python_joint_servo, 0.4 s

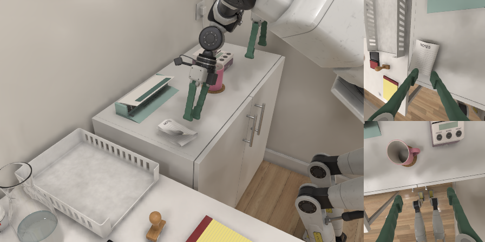R joints 166 7 -110 104 -66 34 -173, 511 -46 983, 0 0 -100, 0 -100 0, 124. L joints 160 19 -135 108 -75 15 -18, 572 335 878, 2 41 -91, -5 -91 -41, 34. Torso joints 292. Camera 171 1057 1469, 42 -68 -60, -85 -52 0
right.servo_j([2.890, 0.129, -1.917, 1.823, -1.151, 0.597, -3.011])
right.gripper.move(0.124)
left.servo_j([2.793, 0.337, -2.355, 1.878, -1.313, 0.266, -0.317])
left.gripper.move(0.034)
torso.move(0.292)

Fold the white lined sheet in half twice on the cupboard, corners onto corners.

right.servo_j([2.892, 0.131, -1.917, 1.822, -1.152, 0.599, -3.013])
left.servo_j([2.824, 0.516, -2.333, 1.935, -1.319, 0.206, -0.483])
left.gripper.move(0.008)
torso.move(0.291)
